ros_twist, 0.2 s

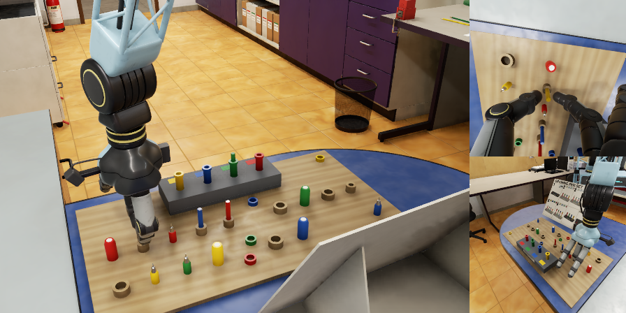R 735 -99 65, 6 -4 -100, 83 -56 7, 19, tips 0 -23 176, 30 125 157, 0 20 178, -30 125 156. Camera 254 378 566, 44 -75 -49, -87 -49 -3

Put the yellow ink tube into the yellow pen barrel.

twist: {linear: {x: 0.001, y: 0.000, z: -0.002}, angular: {x: 0.00, y: 0.00, z: 0.00}}
gripper: {position: 0.012}
thumb: {thumb_x: 0.000, thumb_y: 0.021, thumb_z: 0.000}
index: {index_x: 0.000, index_y: 0.000, index_z: 0.000}
middle: {middle_x: 0.000, middle_y: -0.024, middle_z: -0.001}
ring: {ring_x: 0.000, ring_y: 0.000, ring_z: 0.000}
